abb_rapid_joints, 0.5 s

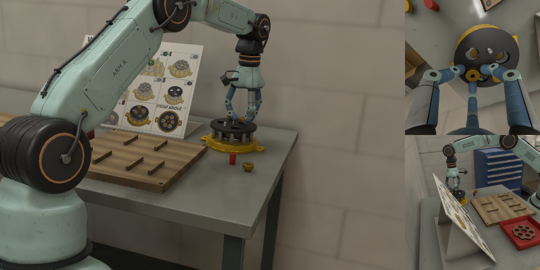R joints 41 37 58 8 77 -53, 468 -392 89, 0 0 -100, 98 19 0, 35, tips 0 -25 147, 22 13 146, -22 13 147. Torso joints 154. Base. Camera -703 -244 409, 95 -3 -31, -1 -100 6
MoveAbsJ [40.5,36.8,57.9,7.6,76.5,-52.7], vmax, fine, tool0;
g_MoveTo 34.5;
Set_thumb [0.0,-25.0,146.6];
Set_index [22.1,12.8,146.1];
Set_middle [-21.6,12.9,146.7];
Set_torso [153.5];
Set_base [0.0,0.0,0.0];

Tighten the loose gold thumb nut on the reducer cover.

MoveAbsJ [40.6,36.9,57.7,7.8,76.7,-121.3], vmax, fine, tool0;
g_MoveTo 28.9;
Set_thumb [0.0,-20.0,146.6];
Set_index [19.1,10.8,147.1];
Set_middle [-17.6,9.9,146.7];
Set_base [-0.1,-0.1,0.0];
